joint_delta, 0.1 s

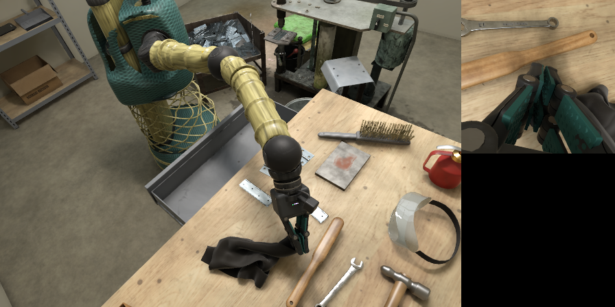R joints 114 40 -91 37 -115 57 -3, 559 -1208 966, 10 -59 -80, -97 -24 6, 2. Torso joints 408. Camera 469 -1481 1673, -7 63 -77, 99 -4 -13

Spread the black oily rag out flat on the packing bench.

R496502493496504509575498
